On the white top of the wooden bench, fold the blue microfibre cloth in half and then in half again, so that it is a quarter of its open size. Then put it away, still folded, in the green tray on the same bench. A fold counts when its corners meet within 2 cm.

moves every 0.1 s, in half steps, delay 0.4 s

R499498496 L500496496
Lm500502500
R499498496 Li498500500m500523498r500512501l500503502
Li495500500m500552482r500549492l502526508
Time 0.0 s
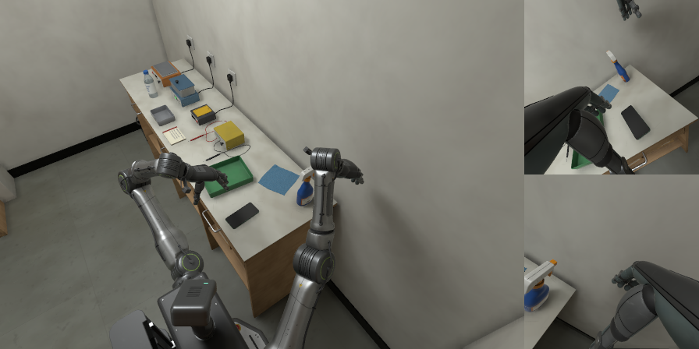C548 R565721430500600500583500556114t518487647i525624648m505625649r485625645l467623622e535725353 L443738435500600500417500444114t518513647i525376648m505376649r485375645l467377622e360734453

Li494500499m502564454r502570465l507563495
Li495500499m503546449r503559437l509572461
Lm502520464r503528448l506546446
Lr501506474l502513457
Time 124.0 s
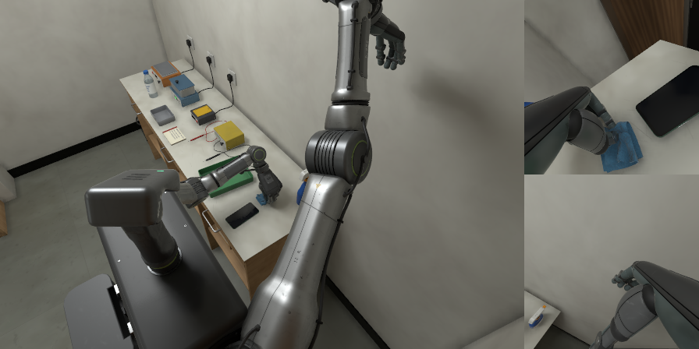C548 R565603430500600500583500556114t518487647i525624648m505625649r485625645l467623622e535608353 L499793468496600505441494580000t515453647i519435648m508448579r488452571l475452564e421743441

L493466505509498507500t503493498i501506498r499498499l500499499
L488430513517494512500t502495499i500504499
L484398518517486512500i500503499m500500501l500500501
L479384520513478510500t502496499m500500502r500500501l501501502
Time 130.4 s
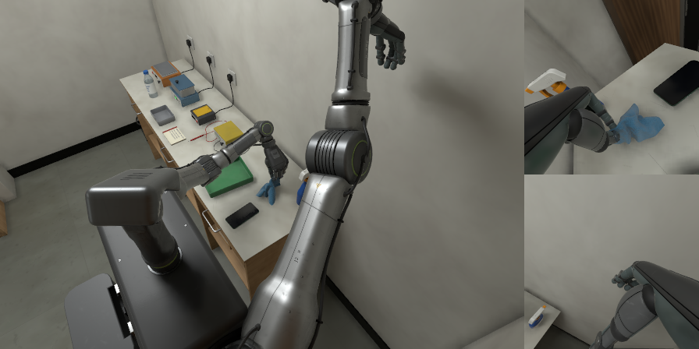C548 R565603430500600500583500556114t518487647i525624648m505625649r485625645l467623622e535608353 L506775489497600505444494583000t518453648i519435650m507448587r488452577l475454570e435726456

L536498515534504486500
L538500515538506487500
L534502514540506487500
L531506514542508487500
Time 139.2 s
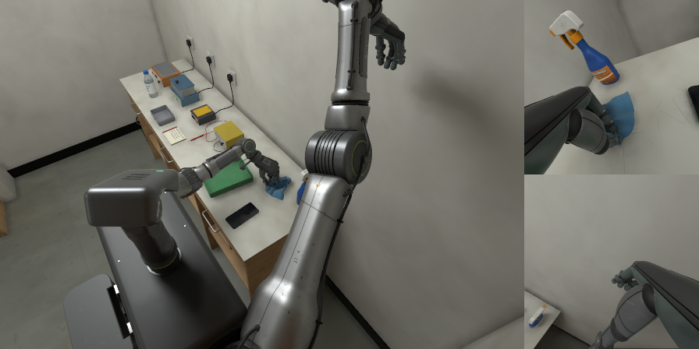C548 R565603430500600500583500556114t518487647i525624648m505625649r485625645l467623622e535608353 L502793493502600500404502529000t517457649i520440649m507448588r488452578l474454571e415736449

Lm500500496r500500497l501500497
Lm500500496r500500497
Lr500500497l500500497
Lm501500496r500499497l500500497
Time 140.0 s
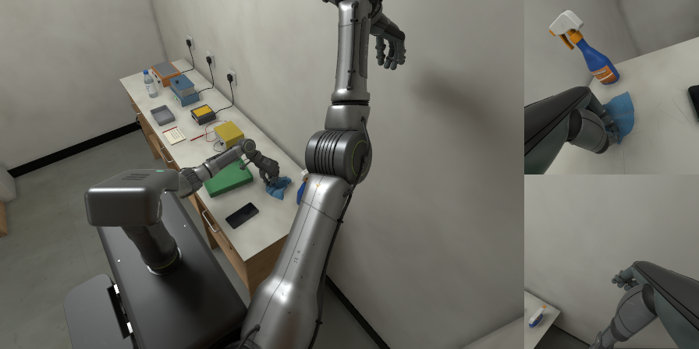C548 R565603430500600500583500556114t518487647i525624648m505625649r485625645l467623622e535608353 L502793493502600500404502529000t517455648i520440649m507448580r488452571l475453564e415736449

Lr499499498l500499499
Lr499499498
Lr499498499l500499499
hold
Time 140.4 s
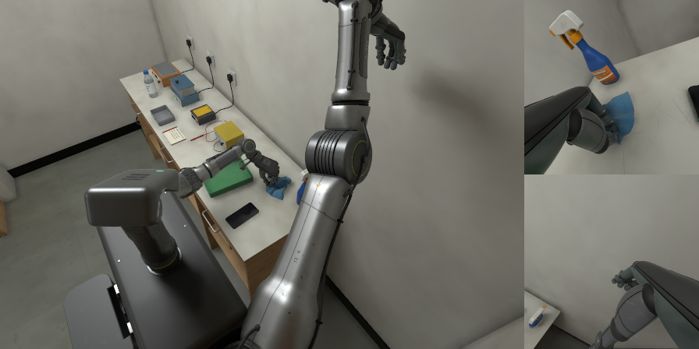C548 R565603430500600500583500556114t518487647i525624648m505625649r485625645l467623622e535608353 L502793493502600500404502529000t517454648i520440649m508448576r489450568l474452562e415736449

hold
Lt509468485
hold
Li506531482
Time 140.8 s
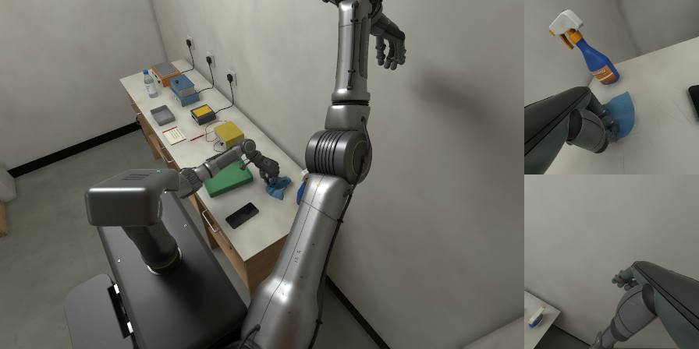C548 R565603430500600500583500556114t518487647i525624648m505625649r485625645l467623622e535608353 L502793493502600499404502529000t513450646i521442649m508447575r488449567l474450560e415737449

Lt512476488i504521487
Lt511479490
Li504517490
Lt511478490i504518489
L499488496500500498500i504519488
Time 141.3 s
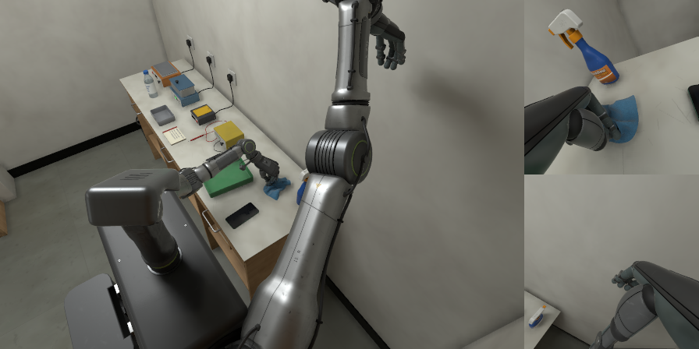C548 R565603430500600500583500556114t518487647i525624648m505625649r485625645l467623622e535608353 L502794493502600499404502529000t510440642i523457642m508447575r488449567l474450560e415737449

L498470498499500494500
L500454498497500492500
L502444496496500487500
L502450496496500487500t511478489
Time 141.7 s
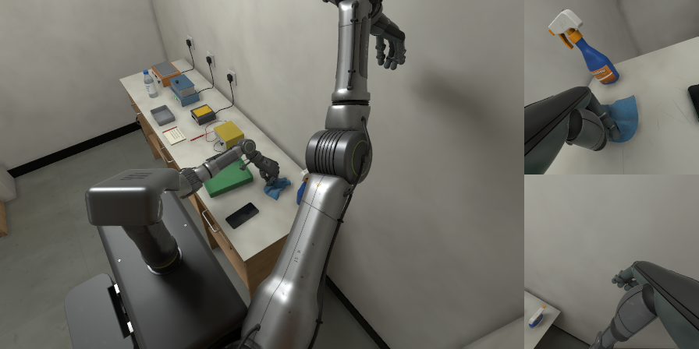C548 R565603430500600500583500556114t518487647i525624648m505625649r485625645l467623622e535608353 L502793493502600499404502529000t510440643i523455643m508447575r488449567l474450560e415737449

L502466496
hold
hold
Lt509494499i500501500m500500501r500501501l501500501
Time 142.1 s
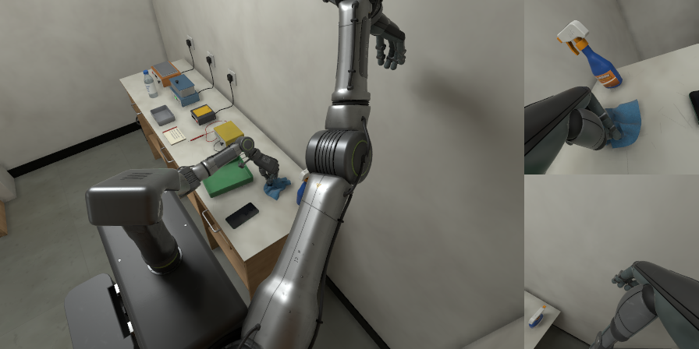C548 R565603430500600500583500556114t518487647i525624648m505625649r485625645l467623622e535608353 L502787493507600498405507529000t510440643i523456643m508447575r488449567l474450560e411735450

Lm500500502r500501502l501501502
Lt509498501i500497501m500499498r500499498l500499499
Lt508505504i499491503m500499497r500499497l500499498
Lt507508505i499488504m500500499r500500499l500500499
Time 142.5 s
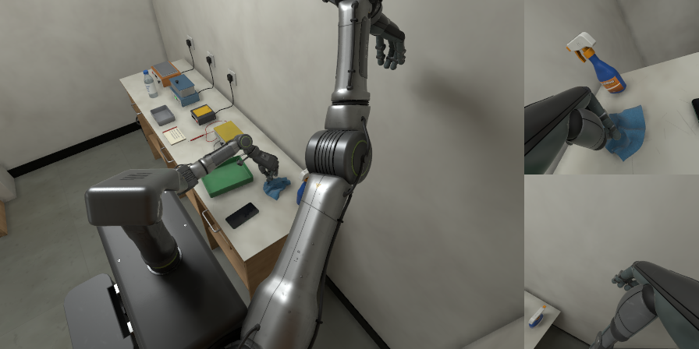C548 R565603430500600500583500556114t518487647i525624648m505625649r485625645l467623622e535608353 L503784493510599497405511529000t510440643i523456643m508447575r488449567l474450560e410734451

Lt507503502i500493502m500501501l501501501
L495488507502506502500t506508502i500488504m500500502r500501502
L488476519503516506500t504521503i499475506m500502507r500501504l501501503
L484466532505524509500t502531504i500469506m500501508r500501507l500501506
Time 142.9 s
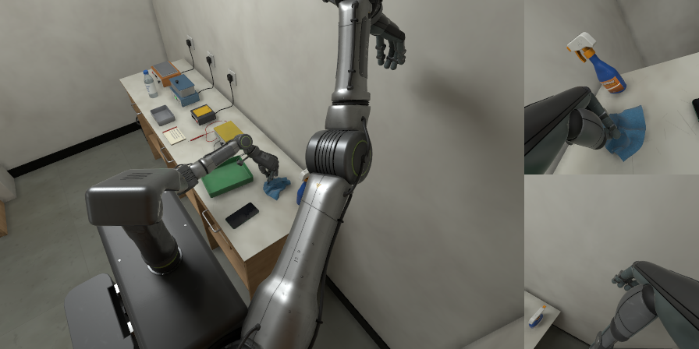C548 R565603430500600500583500556114t518487647i525624648m505625649r485625645l467623622e535608353 L503784493510599497405511529000t509441644i523453644m508446574r488448566l474450560e410734451

L481464538505528511500t502527504i500471504m500502511r500502510l501502505
L480468544505530511500t503518501i498481500m499501508l500501503
L480470548503530508500t504509500r500502504l500500502
L480476550503530506500t504505500i497495500m500500502r500500502l500500502
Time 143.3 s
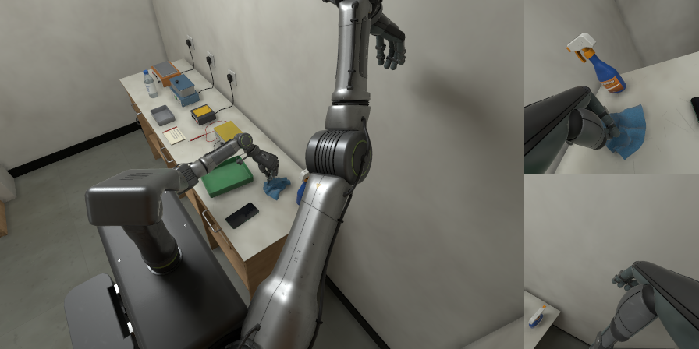C548 R565603430500600500583500556114t518487647i525624648m505625649r485625645l467623622e535608353 L502783494509600497406509532000t509445644i523447645m508446577r488450568l474451561e411733452

L482480550503530504500r500500501
L482482550503530504500t502500500l500500502
L482484550503530504500i499500500
L485486536501524504500l501500502
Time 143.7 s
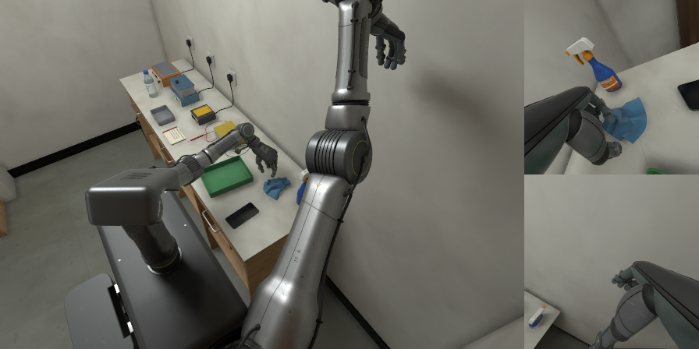C548 R565603430500600500583500556114t518487647i525624648m505625649r485625645l467623622e535608353 L498778503503600499413503548027t515475648i520413649m507448588r488452578l474453567e419724460

L491490521
Lt501500500i499500500l501501501
hold
hold
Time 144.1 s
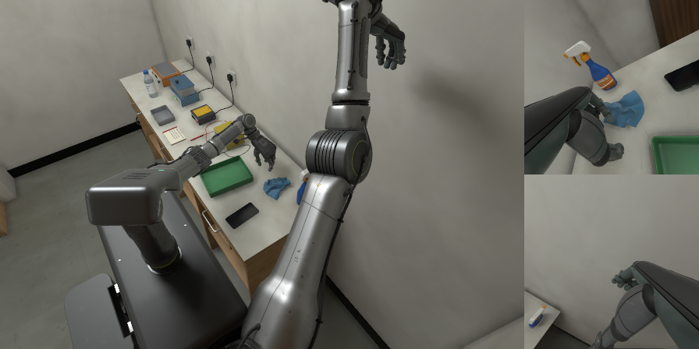C548 R565603430500600500583500556114t518487647i525624648m505625649r485625645l467623622e535608353 L495776511501600500422501562027t517476648i519413649m508448588r488452579l474453569e429716464

hold
L507500491502484500500
L518504486502468500500
L525506481500456500500
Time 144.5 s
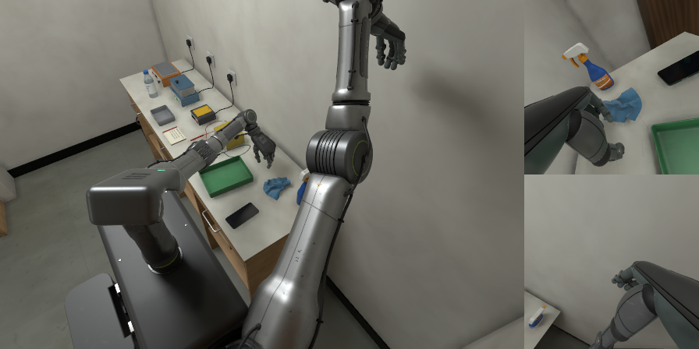C548 R565603430500600500583500556114t518487647i525624648m505625649r485625645l467623622e535608353 L495775513500600500425500566028t518476648i518413649m508448588r488452579l475453571e431714465

L527506479500450498500
L527504479500450498500
L527506479500448498500
L529508479500450498500
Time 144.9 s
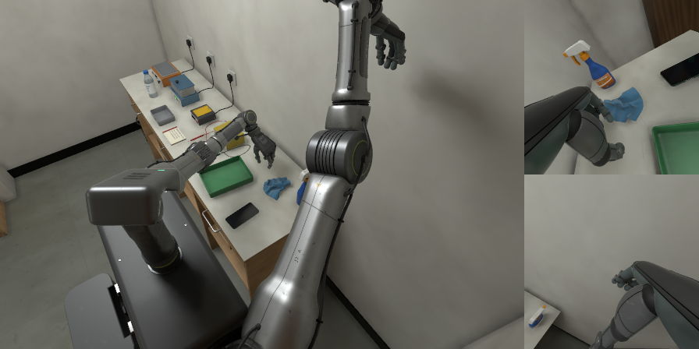C548 R566603430500600500583500556114t518487647i525624648m505625649r485625645l467623622e535608353 L496776513499600500419499558028t518476648i518413649m508448588r488452579l475454571e428717464

L531510480500448498500
L531510480502450498500
L531512478502448498500
L533516476502450498500
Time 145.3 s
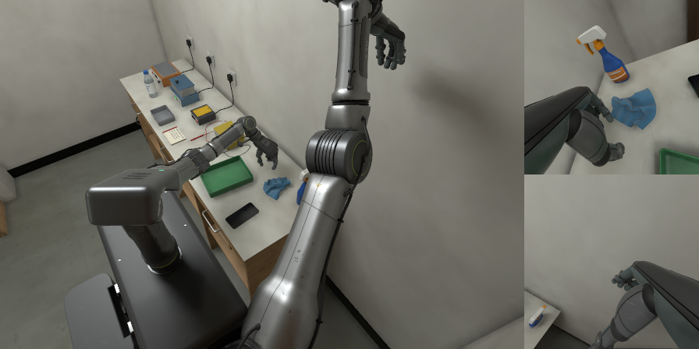C548 R565603430500600500583500556114t518487647i525624648m505625649r485625645l467623622e535608353 L501777510499600500406499533028t518476648i518413649m508448588r488452579l475454571e421724460

L538520472500450498500
L540526469500450498500
L540528469500452498500
L529522475502464498500
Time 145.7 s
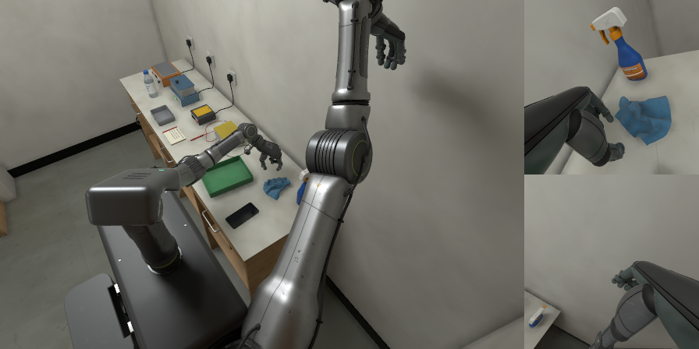C548 R566603430500600500583500556114t518487647i525624648m505625649r485625645l467623622e535608353 L505779508499600500400499509028t518476648i518413649m508448588r488452579l475454571e418728456

hold
hold
hold
hold
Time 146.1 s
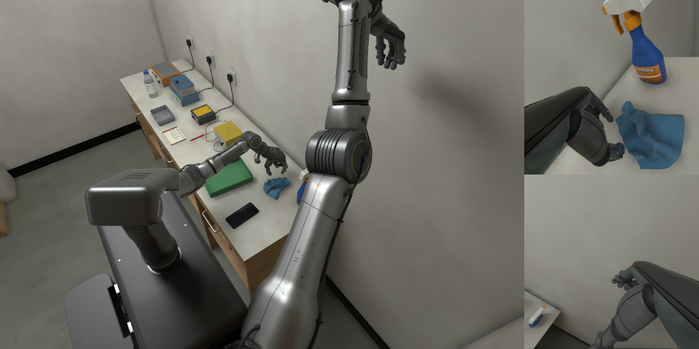C548 R565603430500600500583500556114t518487647i525624648m505625649r485625645l467623622e535608353 L511784504500600499402500481028t518476648i518413649m508448588r488452579l475454571e419735450

hold
L502516496
L502534496
L502542496
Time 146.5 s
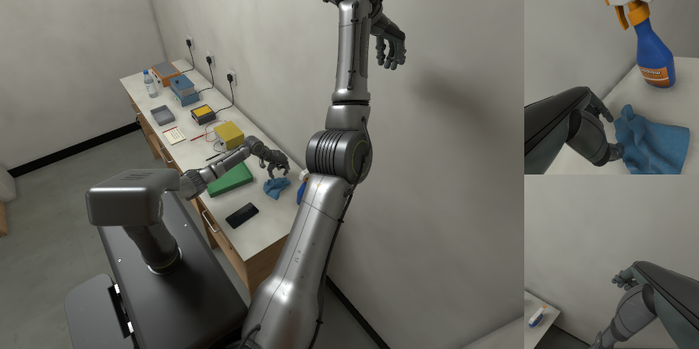C548 R565603430500600500583500556114t518487647i525624648m505625649r485625645l467623622e535608354 L513785502501600500404501473028t518476648i518413649m508448588r488452579l475454571e420738447

L500536496
L500522496
L499514496500500500500
hold
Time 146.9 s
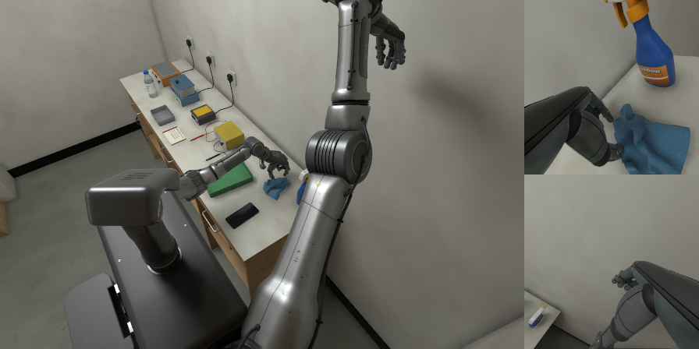C548 R565603430500600500583500556114t518487647i525624648m505625649r485625645l467623622e535608353 L514789502501600500404501473028t518476648i518413649m508448588r488452579l475454571e421739446

hold
hold
hold
L496502514500498500500
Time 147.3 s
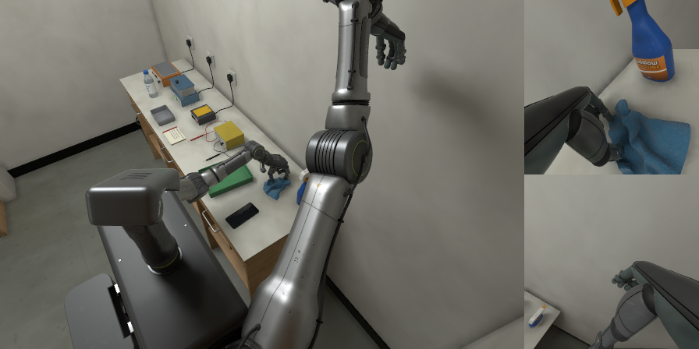C548 R565603430500600500583500556114t518487647i525624648m505625649r485625645l467623622e535608353 L514793502501600500404501473028t518476648i518413649m508448588r488452579l475454571e422740445

L494500530500494500500
L493500543500492500500
L492500549500490498500
L490500549500490500500
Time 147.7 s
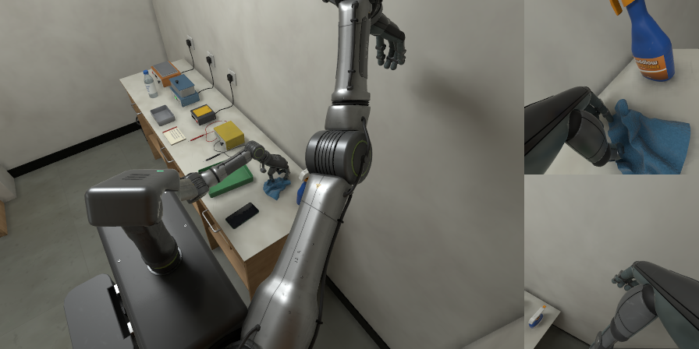C548 R565603430500600500583500556114t518487647i525624648m505625649r485625645l467623622e535608353 L514793502500600500404500473028t518476648i518413649m508448588r488452579l475454571e422740445

L490500549502488500500
L490500549502488500500t498499499
L490502549502488500500
L488500549502488500500
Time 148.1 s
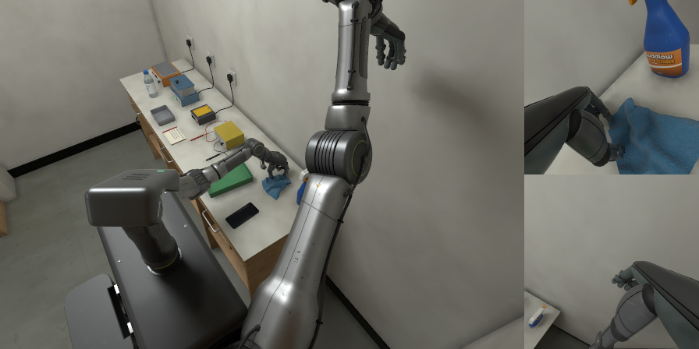C548 R565603430500600500583500556114t518487647i525624648m505625649r485625645l467623622e535608353 L513793510501600500405500468028t519476648i518413649m508448588r488452579l475454571e424737448

L486500549500486500500i500500501
L482500548500486500500t500501501
L478500548500486500500
L476502547502486500500
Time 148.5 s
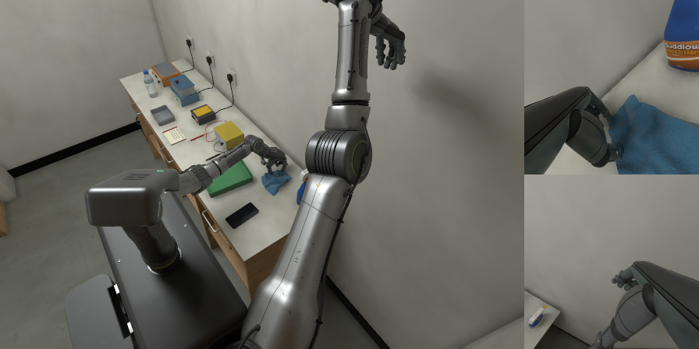C548 R565603430500600500583500556114t518487647i525624648m505625649r485625645l467623622e535608353 L512793518501600500407501462026t517475647i518413649m508448588r488452579l475454571e426733451

L474502543502488500500t501500500
L480502530502490502500
hold
hold
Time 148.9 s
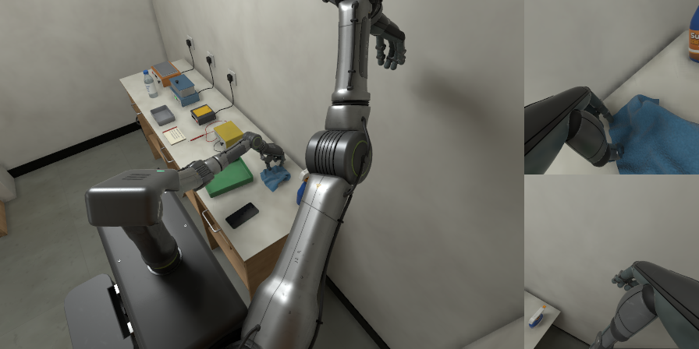C548 R565603430500600500583500556114t518487647i525624648m505625649r485625645l467623622e535608353 L509793526501600500410501455027t517476648i518413650m508448588r488452579l475454571e427730454

hold
Li499499499
hold
L492502503500498500500t499502500i499497499
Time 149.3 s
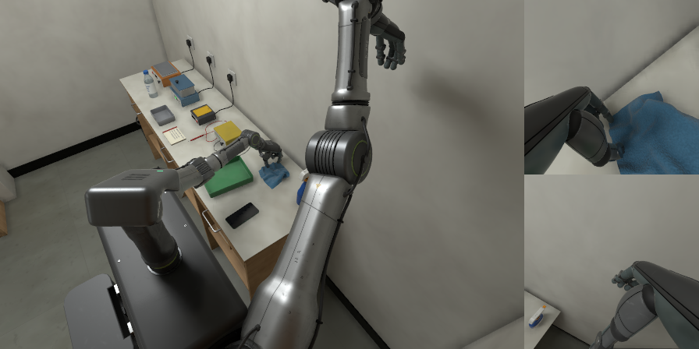C548 R565603430500600500583500556114t518487647i525624648m505625649r485625645l467623622e535608353 L507793530501600500412501452027t518476648i518413650m508448588r488452579l475454571e428728456

L480500514500496500500t499507500i500493500
L471500523500492500500t499510500i500490500
L464500528500490500500t498510500i500493500
L464500530500490500500t499508500
L464500532500490500500t499506500
L470500527502492500500
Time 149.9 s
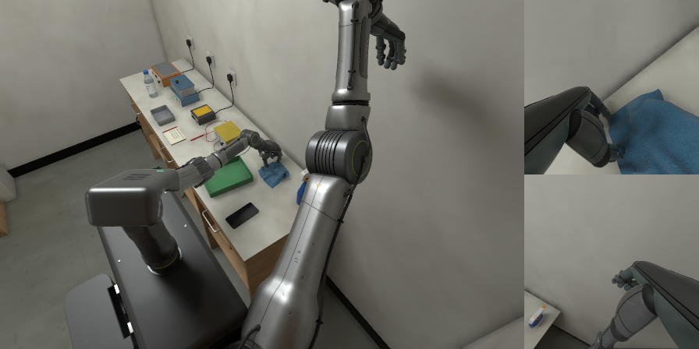C548 R566603430500600500583500556114t518487647i525624648m505625649r485625645l467623622e535608353 L505793532501600500413501450035t518480648i518407649m508448588r488452579l475454571e427728456

L478500515502494500500i500499501
Lt500497500i501503500
Lt500490500i501508500m500500497r500500497l500500498
L496500498t501485499i501513499m500500496r500500496l501500497
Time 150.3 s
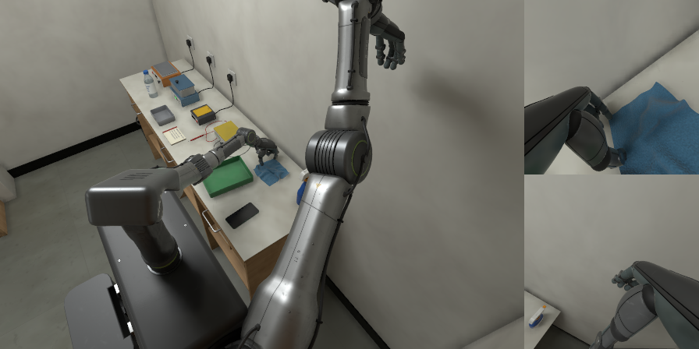C548 R565603430500600500583500556114t518487647i525624648m505625649r485625645l467623622e535608353 L500793537501600500416500446042t518486648i518404649m508448588r488452579l475454571e426725458

Lt501486499i501512499
Lt500491499i500507499m500500496r500500496l501499497
Li500503500m500500496l501499497
Lt500499500m500500496r500500497
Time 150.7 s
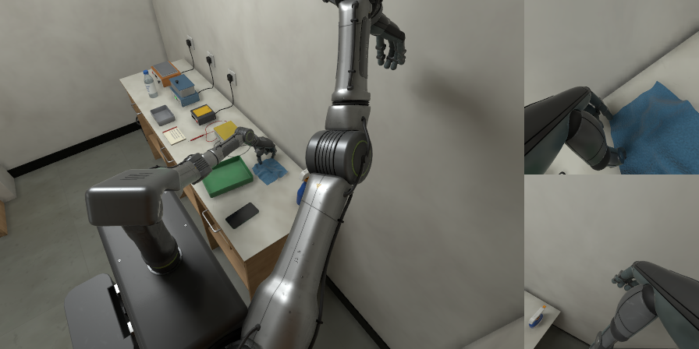C548 R565603430500600500583500556114t518487647i525624648m505625649r485625645l467623622e535608353 L499793538501600500417501444031t518479648i518411649m508448586r488452576l475453569e425725458

Lt500501501i500500501m500500497r500499497l500499498
Lt500500501m500499499r500499498
Lt500502501i500497501r500499500l499500500
Lt500513502i499486502m500500504r500500502l500500502
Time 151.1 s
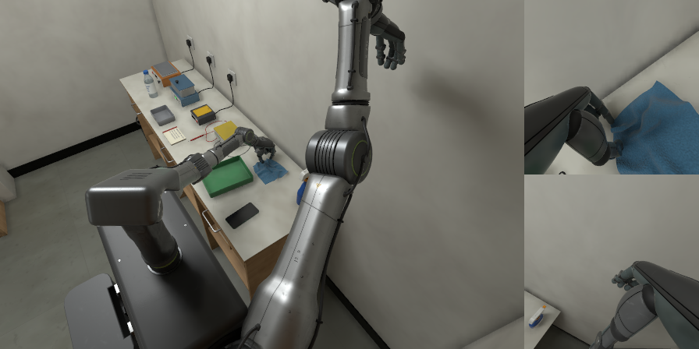C548 R565603430500600500583500556114t518487647i525624648m505625649r485625645l467623622e535608353 L499793538501600501417501444019t518470647i519418648m508448581r488452573l475453565e425725458

Lt500527501i499473501m500500507r500502504l501502504
Lt500529500i499470500m500500507r500502504l501502504
Lt500526498i500476498m500500505r500501503l501502504
Lt500519497i501490498r500500502l500500502
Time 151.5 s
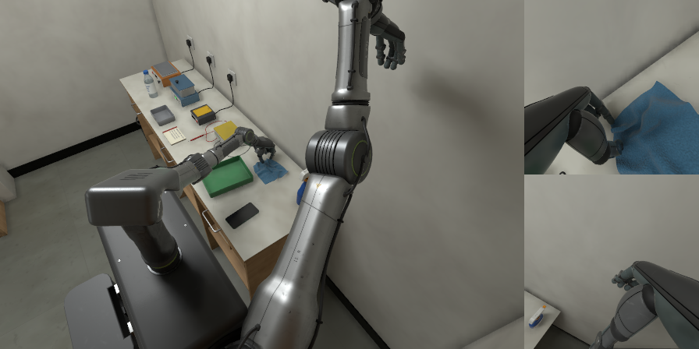C548 R565603430500600500583500556114t518487647i525624648m505625649r485625645l467623622e535608353 L499793538501600501417501444023t518473648i519415649m508448581r489451572l474452565e425725458

Lt500512498i500498500r500499502l500500502
Li500502500l500499501
Lr499499502
Lt500499500
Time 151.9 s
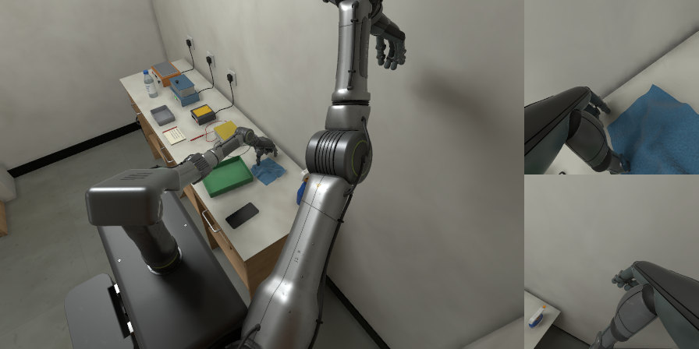C548 R566603430500600500583500556114t518487647i525624648m505625649r485625645l467623622e535608353 L499793538500600500417501444072t518505648i518384649m508448588r489453576l475454570e426725458

Lt500497500
Lt500496500
Lt500495501
Lt500495501
L499494496t500495501
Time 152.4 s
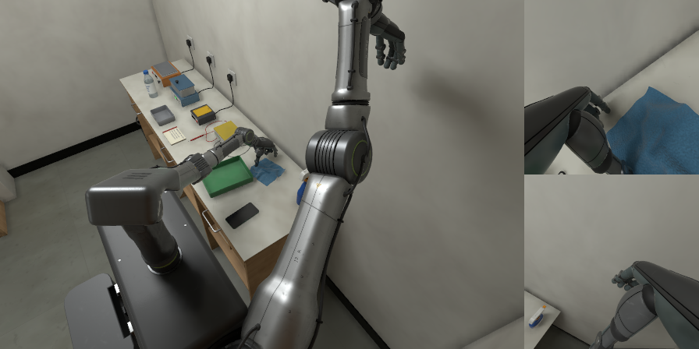C548 R565603430500600500583500556114t518487647i525624648m505625649r485625645l467623622e535608353 L499793538500600500417501444075t518510647i518386649m508448588r488452579l475453571e425725458

L501476488500498500500t500496501
L507456477500496500500t500497501
L514448455500494500500
L522454436500490500500t500501500
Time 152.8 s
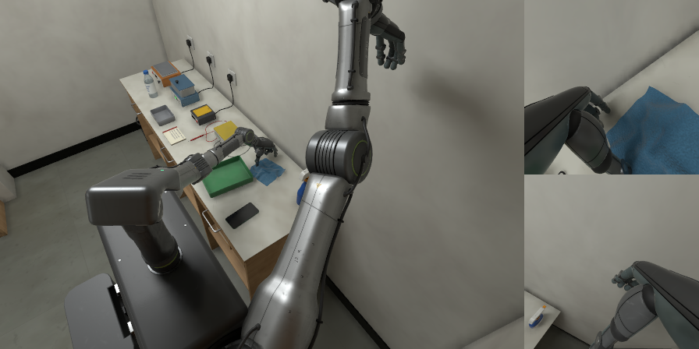C548 R565603430500600500583500556114t518487647i525624648m505625649r485625645l467623622e535608353 L499793538500600500417501444070t518505647i518386649m508448588r488452579l475453571e425725458

L526470421500488500500t500501500
L531480415500488500500
L531488413498486500500
L529492413498486502500
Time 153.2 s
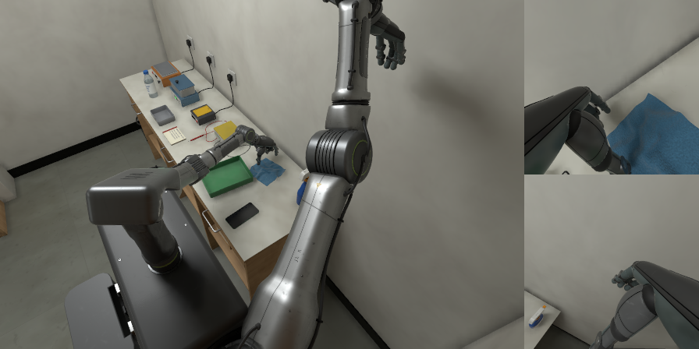C548 R565603430500600499583500556114t518487647i525624648m505625649r485625645l467623622e535608353 L500787533500600500419501442068t518502648i518386649m508448588r488452579l475453571e421728457

L529500413498486502500
L527506417498486502500
L520506436498488502500
hold
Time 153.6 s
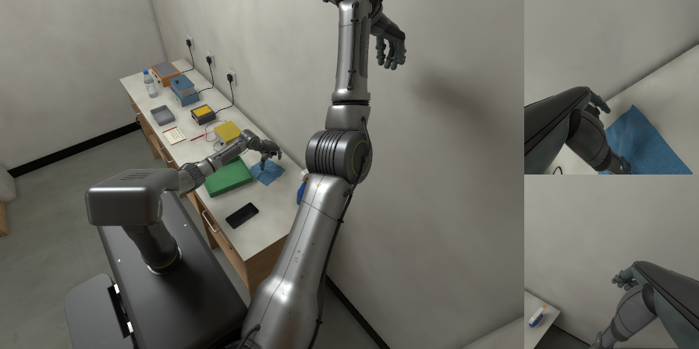C548 R566603430500600500583500556114t518487647i525624648m505625649r485625645l467623622e535608353 L506785520500600500423501436069t518503648i518386649m508448588r488452579l475453571e418735450

hold
L501498494500500500500
hold
hold
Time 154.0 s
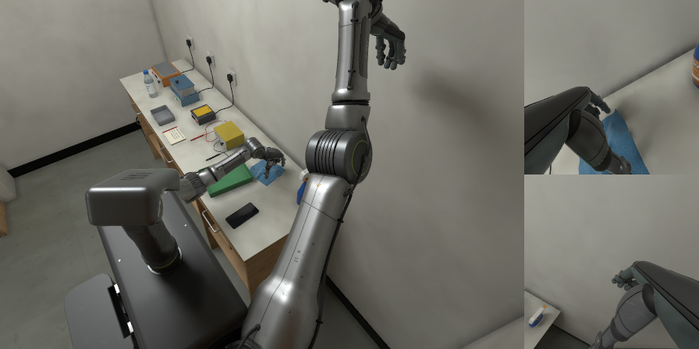C548 R565603430500600500583500556114t518487647i525624648m505625649r485625645l467623622e535608353 L509786509500600499428499431069t518503648i518386649m508448588r488452579l475453571e419741444

L499514496
L499532496
L499540496
L498534498
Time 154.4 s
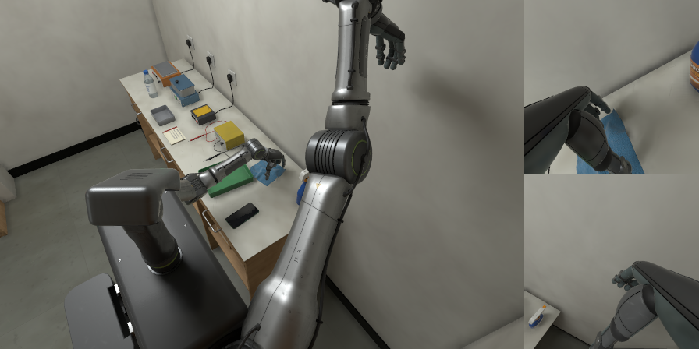C548 R565603430500600500583500556114t518487647i525624648m505625649r485625645l467623622e535608353 L509786509500600499428499431069t518503648i518386649m508448588r488452579l475453571e420741444

L498522498
L498512498
hold
hold
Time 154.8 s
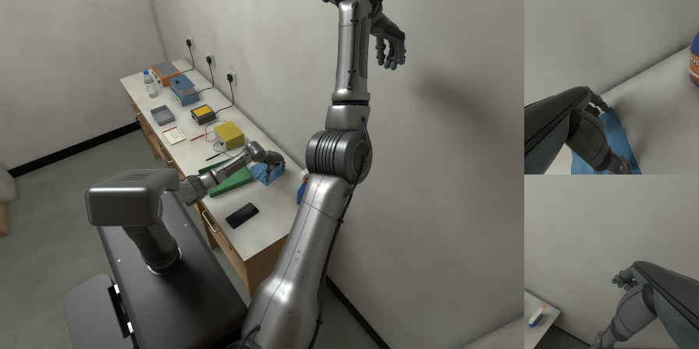C548 R566603430500600500583500556114t518487647i525624648m505625649r485625645l467623622e535608353 L509792509499600499428499431069t518503648i518386649m508448588r488452579l475453571e420742442

hold
hold
L514500486
L528500473500502500500i500500501
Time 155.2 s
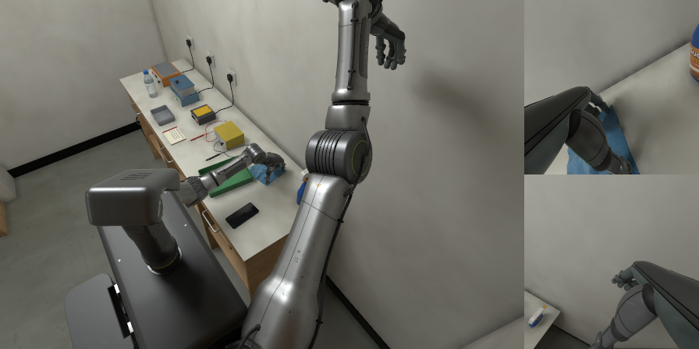C548 R565603430500600500583500556114t518487647i525624648m505625649r485625645l467623622e535608353 L509793509500600500428499431069t518503648i518385649m508448588r488452579l475453571e420743442

L539500461
L542500455
L540500451t500499500
L538500450t500494501i500506501m500500499r500500499l500500499
L535500448t501489501i501511501m500500496r500500496l500500497
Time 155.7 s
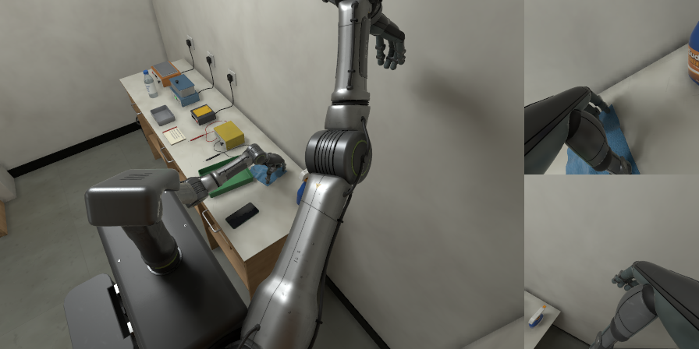C548 R565603430500600500583500556114t518487647i525624648m505625649r485625645l467623622e535608353 L512793507500600500428500431069t518503648i517384649m508448588r488452579l475453571e423744440

L533500448t501486502i501514502l501500497
L531502445t501490501i501510501m500500496r500500496l501499497
L529504447500498502500t501496500i501504500m500500496r500500497l501499497
L519504460t501503499i501498499m500500496r500500497
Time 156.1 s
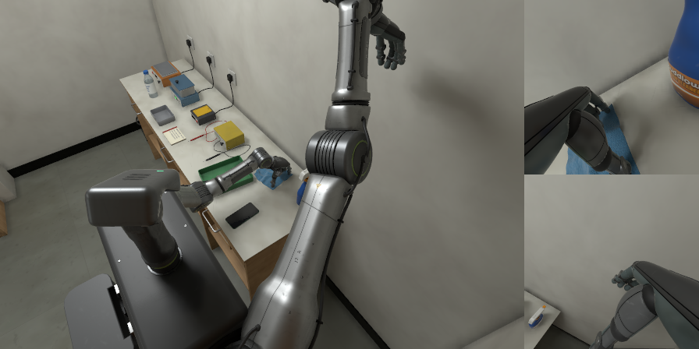C548 R566603430500600500583500556114t518487647i525624648m505625649r485625645l467623622e535608353 L518793500500600500427500431066t517501649i517387650m508448588r488452578l475453570e427747436

L511504475t501505499m500500496r500499497l500500497
Lt500503499i500498499l500499498
Lm500500499r500498499
Lm500500502r500499501l500500502
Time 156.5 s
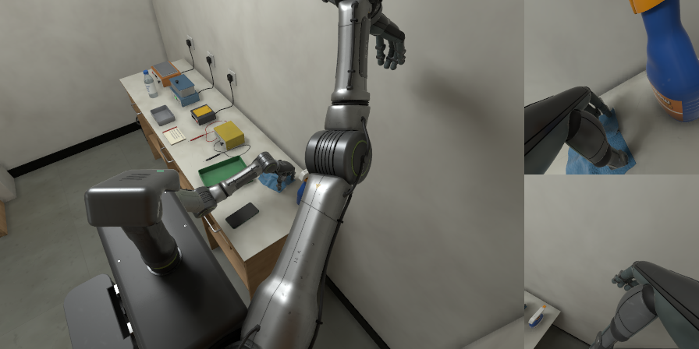C548 R565603430500600500583500556114t518487647i525624648m505625649r485625645l467623622e535608354 L523793493500600500428500431050t517490649i518396651m508448582r488452573l475452566e431750431

Li500501500m500500503r500500503l501501503
L496502487m500500504r500501503
L496502471500496500500m500500504r500501503l501501502
L489500456500492500500l500501502
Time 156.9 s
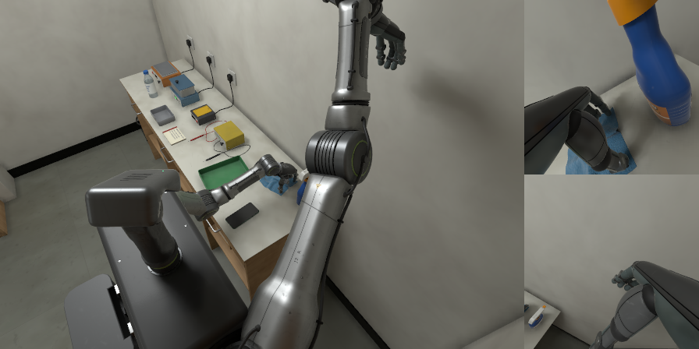C548 R565603430500600500583500556114t518487647i525624648m505625649r485625645l467623622e535608354 L524793491500600500428500431055t517494648i518393649m508448579r488451571l474451564e432750430

L482500449500488500500m500500502r500500502
L474500448500484500500l500500502
L468500452500484500500m500500501
L463500455500482500500m500500501r500500501
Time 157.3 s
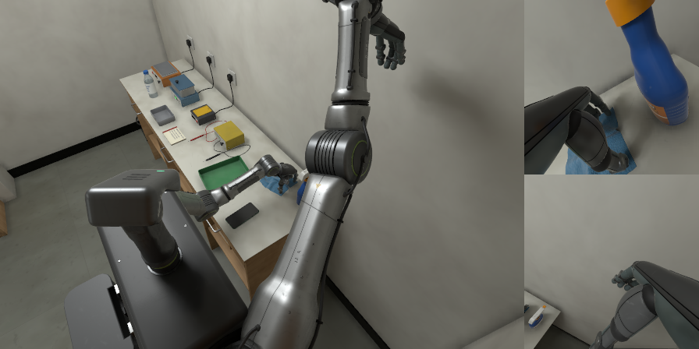C548 R565603430500600500583500556114t518487647i525624648m505625649r485625645l467623622e535608353 L524793489500600500429500430055t517494648i517393649m508448584r488452575l475453567e431752428

L461502459500482500500
L464500465500484502500
Lm500500501
hold
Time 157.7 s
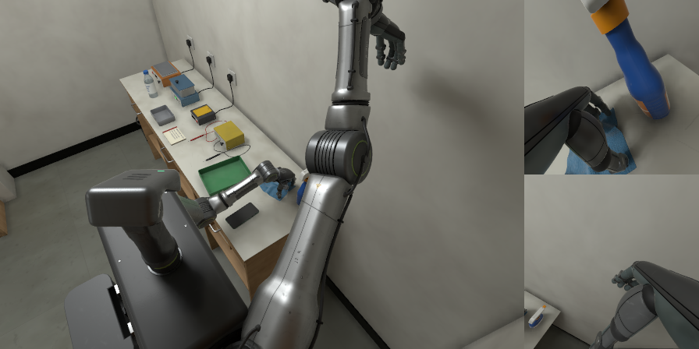C548 R565603430500600500583500556114t518487647i525624648m505625649r485625645l467623622e535608353 L521793481500600500434500425055t517494648i517394649m508448586r488452576l474453569e428756421

hold
hold
hold
L496484498
